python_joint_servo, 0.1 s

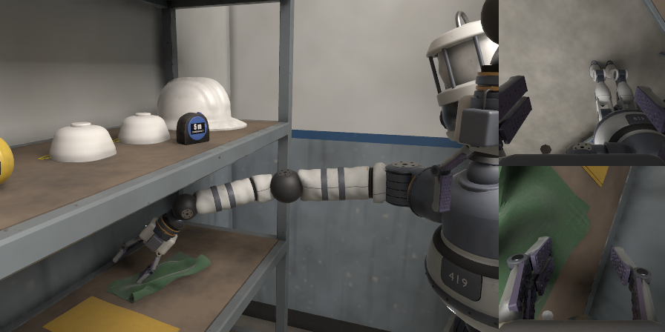R joints 103 42 78 32 -94 -38 -68, 664 -529 795, 62 -27 -74, 68 -30 68, 72. L joints 170 38 66 85 -44 -112 46, 339 221 1134, 0 0 -100, 0 -100 0, 120. Torso joints 404. Camera 749 501 1309, -38 -90 -23, -92 39 0
right.servo_j([1.794, 0.725, 1.365, 0.564, -1.648, -0.671, -1.182])
right.gripper.move(0.072)
left.servo_j([2.959, 0.668, 1.158, 1.487, -0.773, -1.949, 0.799])
left.gripper.move(0.120)
torso.move(0.404)

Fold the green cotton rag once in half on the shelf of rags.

right.servo_j([1.790, 0.720, 1.361, 0.558, -1.653, -0.669, -1.168])
